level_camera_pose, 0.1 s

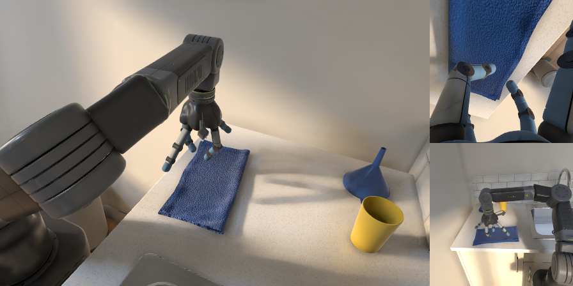R -14 438 589, 0 100 0, -76 0 65, 32, tips 0 -24 147, 114 0 129, 0 24 146, -114 0 129. Camera 1414, 3 57 82, 100 -5 0
R496609397500600500424500565032t500500500i500500500m500500500r500500500

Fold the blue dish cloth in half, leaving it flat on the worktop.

R493609384500600500413500550033
